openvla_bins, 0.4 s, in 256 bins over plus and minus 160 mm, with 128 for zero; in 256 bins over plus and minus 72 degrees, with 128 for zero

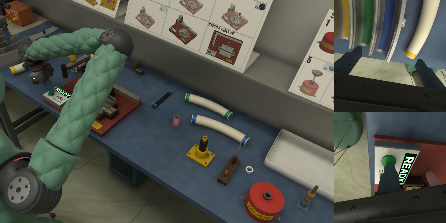R -550 -101 1400, 22 76 61, 23 -65 72, 0. L -854 -385 1522, -8 73 68, 79 46 -40, 110. Camera 992, 8 -73 -68

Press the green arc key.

128 131 131 128 128 128 0 128 128 128 128 128 128 255
